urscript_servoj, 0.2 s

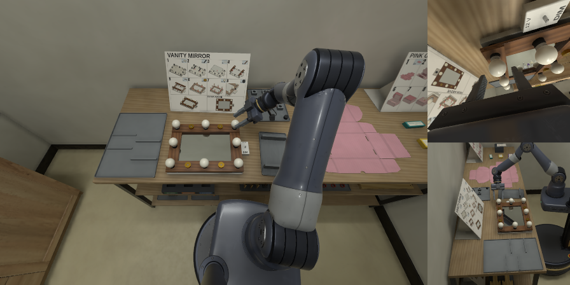R joints -1 52 78 46 69 -128, 530 158 899, -16 67 -73, -97 -23 0, 57. Torso joints 504. Base. Camera 9 168 1515, 52 10 -85, 20 -98 0
servoj([-0.0176, 0.9161, 1.3671, 0.8032, 1.1983, -2.2285])
rq_move(122)
set_torso([0.504])
set_base([0.000, 0.000, 0.0000])

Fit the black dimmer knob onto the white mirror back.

servoj([0.0251, 0.8822, 1.2864, 0.6596, 1.2398, -2.1298])
rq_move(175)
